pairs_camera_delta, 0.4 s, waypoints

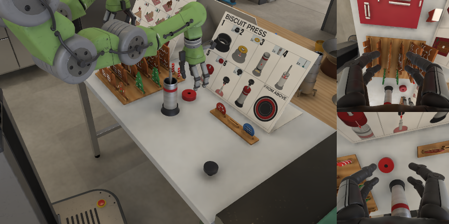R 96 -121 1127, 8 74 66, 44 57 -69, 70, tips 19 -43 147, 18 43 147, -18 43 147, -18 -43 147. L -197 -339 1246, 0 76 65, 78 -41 47, 57, tips 19 37 147, 18 -36 146, -18 -36 147, -18 37 146. Base. Camera 735, 0 -76 -65

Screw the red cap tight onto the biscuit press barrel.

R: position x=-11 y=+3 z=+38 rotation rx=-1.6 ry=-10.8 rz=-2.8 grip=+1 thumb thumb_x=+0 thumb_y=+0 thumb_z=+0 index index_x=+0 index_y=+0 index_z=+0 middle middle_x=+0 middle_y=+1 middle_z=+0 ring ring_x=+0 ring_y=+0 ring_z=+0 | L: position x=-1 y=+0 z=+0 rotation rx=-0.1 ry=+0.0 rz=+0.0 grip=-1 thumb thumb_x=+0 thumb_y=+0 thumb_z=-1 index index_x=+0 index_y=+0 index_z=+0 middle middle_x=+0 middle_y=+0 middle_z=+0 ring ring_x=+0 ring_y=+0 ring_z=+0 | base forward=+0 left=+0 turn_left=+0.0
